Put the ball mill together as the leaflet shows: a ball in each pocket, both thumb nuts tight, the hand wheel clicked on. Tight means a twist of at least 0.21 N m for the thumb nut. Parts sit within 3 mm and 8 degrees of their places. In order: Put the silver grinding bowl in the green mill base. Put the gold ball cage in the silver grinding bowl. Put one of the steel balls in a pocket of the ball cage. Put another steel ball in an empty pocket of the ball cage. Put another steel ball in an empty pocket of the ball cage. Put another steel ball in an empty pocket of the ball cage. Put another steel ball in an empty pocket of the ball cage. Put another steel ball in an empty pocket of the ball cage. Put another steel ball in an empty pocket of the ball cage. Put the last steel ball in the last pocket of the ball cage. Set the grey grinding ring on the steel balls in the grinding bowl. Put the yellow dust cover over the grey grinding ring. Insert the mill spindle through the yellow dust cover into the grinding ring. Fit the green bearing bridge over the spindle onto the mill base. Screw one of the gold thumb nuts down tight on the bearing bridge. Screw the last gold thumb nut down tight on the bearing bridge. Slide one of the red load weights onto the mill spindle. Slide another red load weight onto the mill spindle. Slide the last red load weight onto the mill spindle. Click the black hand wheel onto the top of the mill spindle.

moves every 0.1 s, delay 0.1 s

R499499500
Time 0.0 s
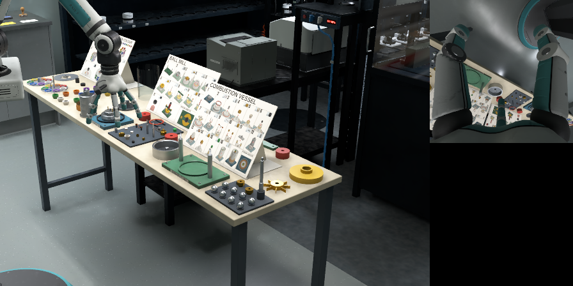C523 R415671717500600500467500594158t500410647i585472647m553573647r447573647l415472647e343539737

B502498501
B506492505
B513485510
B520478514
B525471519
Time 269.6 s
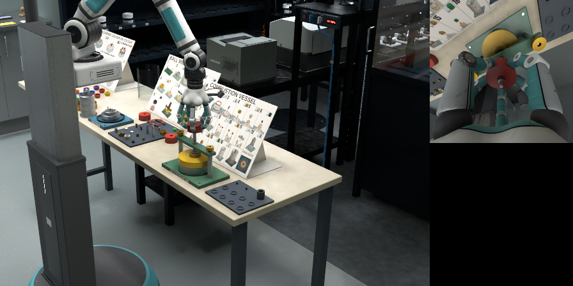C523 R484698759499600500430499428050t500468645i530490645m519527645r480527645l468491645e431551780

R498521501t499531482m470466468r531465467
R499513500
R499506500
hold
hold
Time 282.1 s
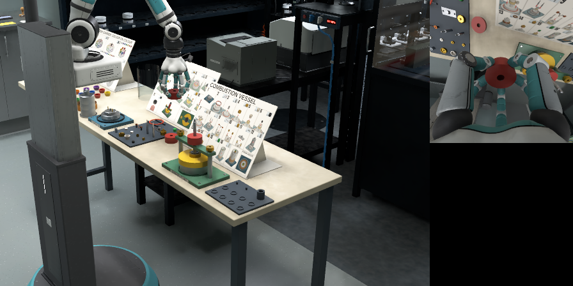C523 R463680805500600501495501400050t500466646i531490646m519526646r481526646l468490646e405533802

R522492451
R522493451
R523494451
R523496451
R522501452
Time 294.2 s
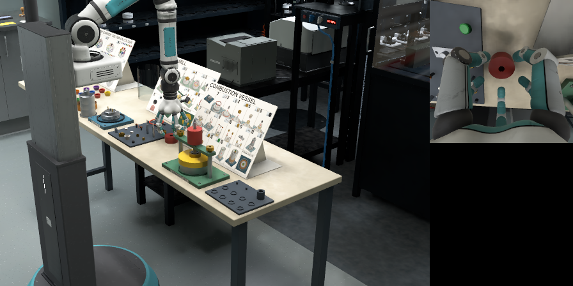C523 R455735837500600500483500401072t500457647i542486646m526536646r474536647l458487646e444570832

R500516499t500511500i489503500m494491500r507491500l511503500
R500508499t500505500i490503500m494492500r503496500l510503500
Rt500500499i495501500m497497500r503496500l504501500
Rt500502499i499500499m500501500r501498499l502500499
Rt500516494i481506492m490486493r512483492l519506492
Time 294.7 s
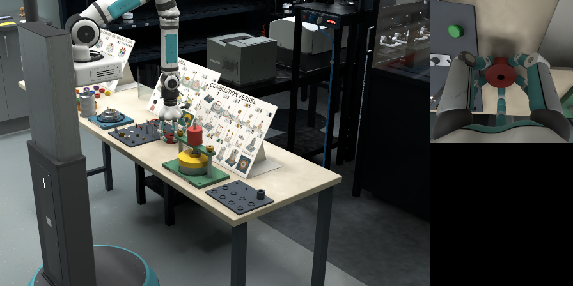C523 R456740837500600500483500402054t500464647i533489647m520528647r480528647l466489647e448576833

R499500499t500529487i465511480m480472481r521470480l535512480
Rt500537478i455515466m473463468r528462466l545515466
R499494499t500534480i457513469m475465471r526463469l543514469
R499483498t500532482i459512472m476466473r524464472l541513472
R500468497t500531483i460511473m477467474r523465473l539513474
R501454495i460511474m477467475r523465474
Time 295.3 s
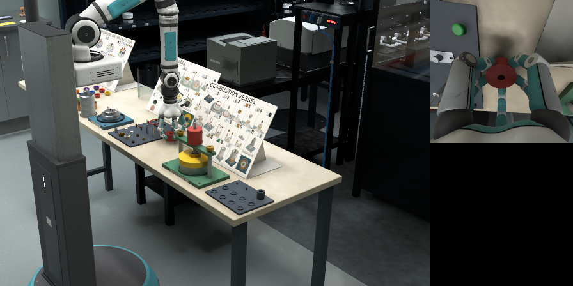C523 R456736836500600500483500401049t500468646i532491646m519526646r482528646l469490646e447574832

R503447491500500500500t500530484i461510474m477468475l538513475
R505447485i461510475m477468476r522466475
R508450479
R510453473
R512457467
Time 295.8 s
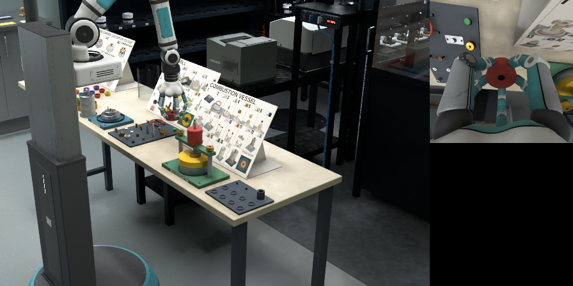C523 R458709829501600500483501401049t500467646i531491646m519526646r482528646l468490646e431551821

R514462462
R516468458t500529484m478468476l537513476
R517473455
R517477453
R518480452
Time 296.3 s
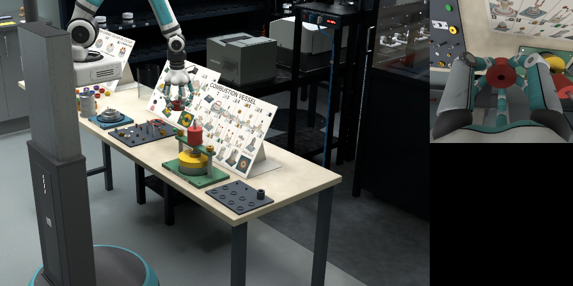C523 R466691807501600501483501401049t500467646i531491646m519526646r482528646l468490646e418539805

R518482451
R519483450
R519484450
R519485450i461510475r521465475
R518487450
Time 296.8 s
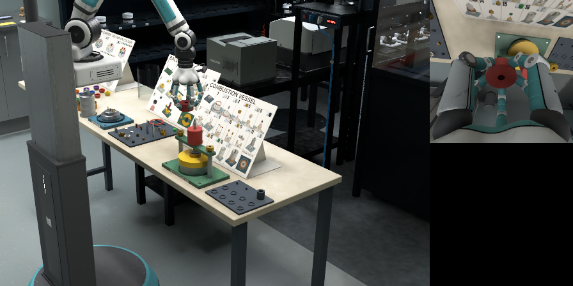C523 R476682780500600501483501401049t500467646i531491646m519526646r482528646l468490646e416538793

R518490451
R514497461
R509505475
R504507488
R501502496
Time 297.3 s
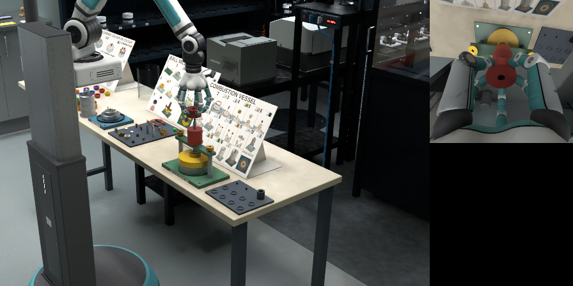C523 R484682759500600501483501401049t500467646i531491646m519526646r481527646l468490646e420542784

R499498500
hold
hold
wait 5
R498497501t500529485i461509475r520464475
hold
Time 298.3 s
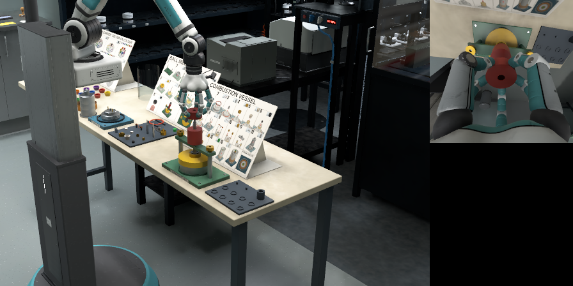C523 R484682759500600500483500401049t500467646i531491646m519526646r481527646l468490646e421543783

hold
hold
R499498501
R499500502
R499501502
R499502501
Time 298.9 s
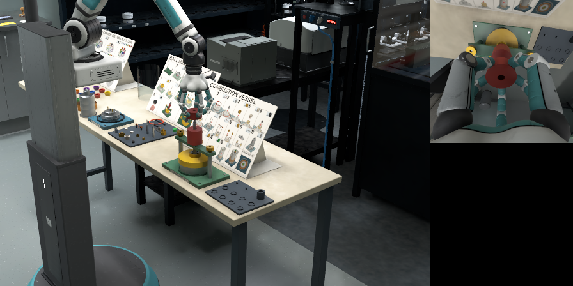C523 R484683759500600500483500401049t500467646i531491646m519526646r481527646l468490646e421543783

R499502500
R499503500
R499503500
R498502501
R498502501
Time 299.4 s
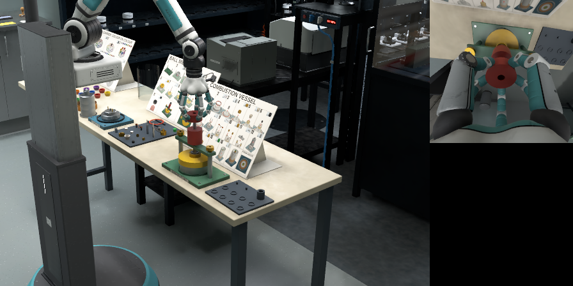C523 R484686759500600500483500401049t500467646i531491646m519526646r481527646l468490646e423544783

R499502500
R499502500
R499503500
hold
R498497501i461508475l537515476
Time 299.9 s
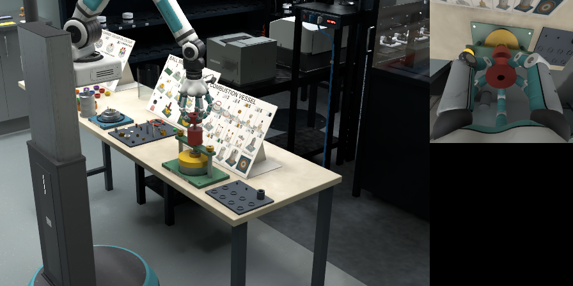C523 R484687759501600500483500401049t500467646i531491646m519526645r481527646l468490646e424545782

hold
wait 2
R499498500
hold
R499496500
R499492500
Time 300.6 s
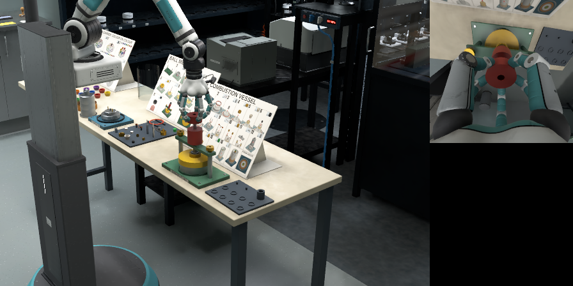C523 R484687760500600500483500401049t500467646i531490646m519526645r481527646l468490646e424545782

R499488500
R498487500
R498489501
hold
hold
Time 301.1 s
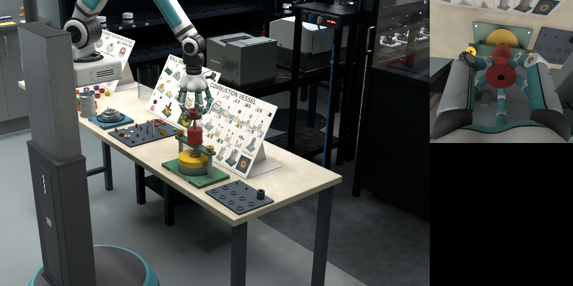C523 R484683760500600500483500401049t500467646i531490646m519526645r481527646l468490646e421543783

hold
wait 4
R499498499499500500500
hold
R500500499
R500501499i461507475m479469477r519464475l538515475
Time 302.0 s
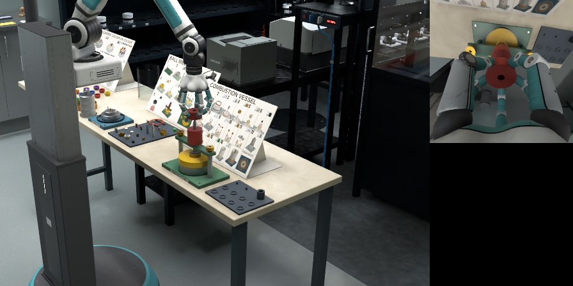C523 R484683759500600499483499401049t500467646i531490646m519526645r481527646l468490646e422543784

R499502500
R498502500
R498503500
R498503500
R499502501
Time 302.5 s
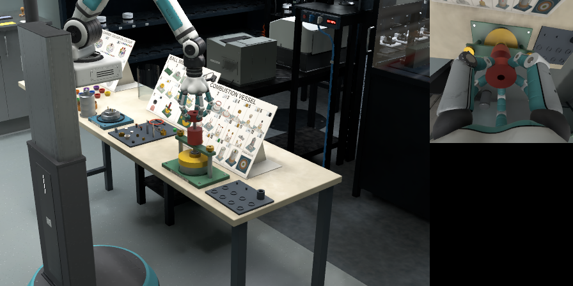C523 R484685759500600499483499401049t500467646i531490646m519526645r481527646l468490646e423544783

R499502501
R499502500
R499502500
R499501500
hold
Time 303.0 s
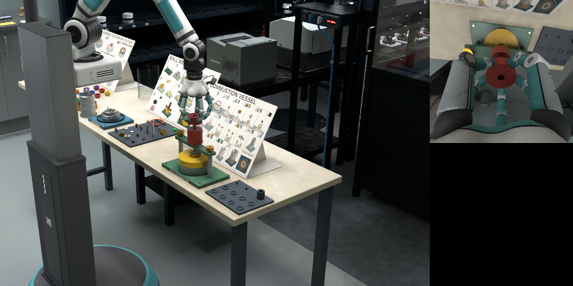C523 R484688759500600499483499401049t500467646i531490646m519526645r481527646l468490646e425545782

hold
hold
R498505500
R498512500
R499512501
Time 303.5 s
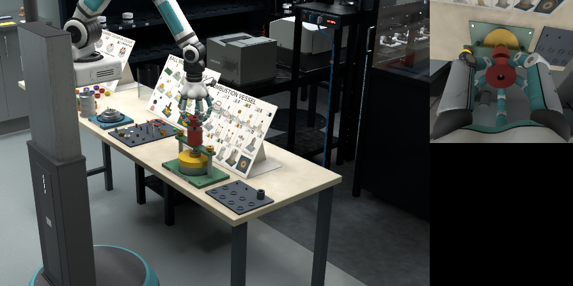C523 R484691759500600499483499401049t500467646i531490646m519526645r481527646l468490646e426546782

R499507501
R499502500
hold
hold
hold
R499499501t500522490i469507483m484475485r515471483l530512483
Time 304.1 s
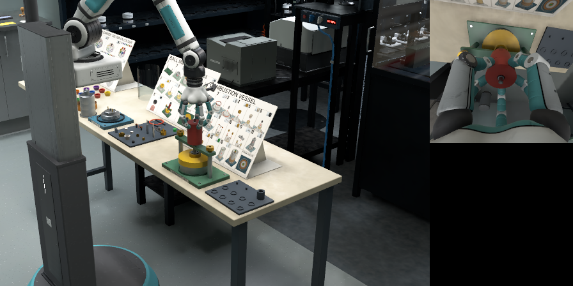C523 R484694759500600499483499401049t500467646i531490646m519526645r481527646l468490646e429549781

R499500501t500508497i488502496m494491496r505489496l511505496
R498499500t500499500i500500501m500500501r500500501l500500501
R498497500i501500500m500501500r500501500l499500500
R498488500
R499477501500499500500t500500499i500500499m500500499r500500499l500500499
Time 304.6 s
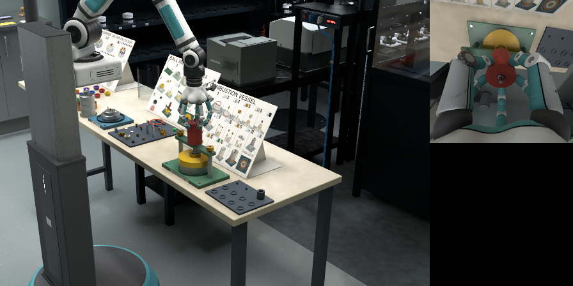C523 R484694759500600499483499401054t500465647i534490647m520528646r480529647l466489647e429549781

R502464506500498500500t500498499i502499499m501501499r498501499l498500499
R505457513500497500500t500493500i506498500m504505500r495505500l494498500
R512461525500495500500t500491500i509497500m506508500r494507500l492497500
R518471536501494501500t500493501m505507501
R523481543501492502500
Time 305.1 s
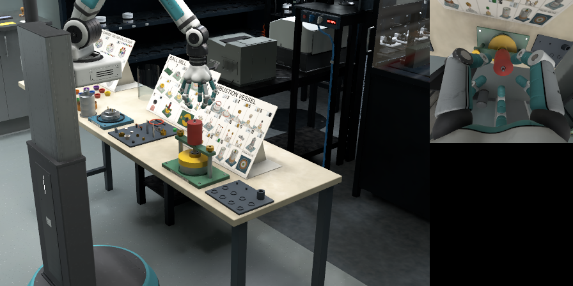C523 R488674767501600499489499401067t500458646i540488646m524533646r476534646l460487646e419541787

R525487545501491501500i502499500
R525492546501491501500r499501500l499500500
R524495547501490501500m501501500
R524496547501490501500
R525497547502490500500
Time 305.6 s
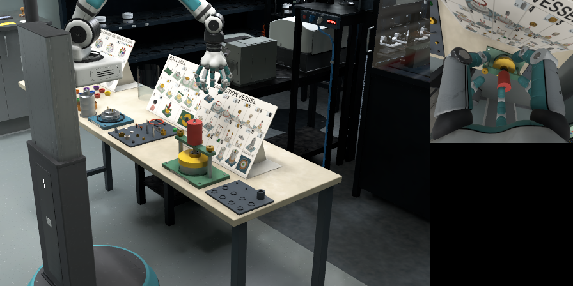C523 R503669793498600500507500400073t500455647i542486646m526536646r474536646l458486646e424542797

R525497546502490500500
R524497546501489501500
R524497546501489501500
R524498547502490500500
R523501547502491500500
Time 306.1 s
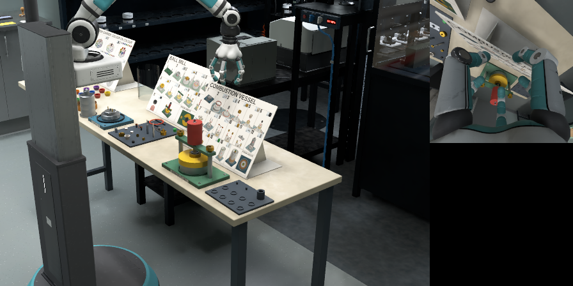C523 R517668819496600501527502404074t500455647i542486646m527536646r474536646l458486646e433550807

R522504546502492500500
R520510546501492500500
R517517545501493500500
R511527542501495500500
R505535536501497500500
